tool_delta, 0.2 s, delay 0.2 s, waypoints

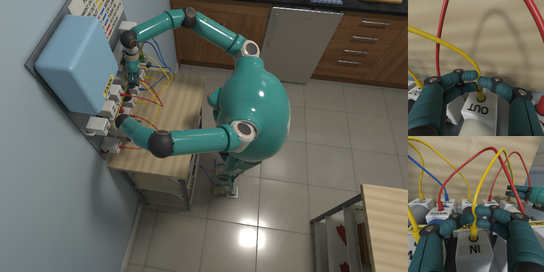R -329 968 830, -9 99 -13, -2 -13 -99, 0, tips 0 -11 130, 12 6 131, -12 6 131. L -355 1143 659, -7 93 35, -34 31 -89, 0, tips 0 11 131, 12 -5 131, -12 -4 132. Base. Camera 2109, 0 88 48, 100 0 0

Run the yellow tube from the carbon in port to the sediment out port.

R502500500500501500508t500495499i500509499m500509499 L504499502500501499507t500505498i500490500m500490499 B500500500
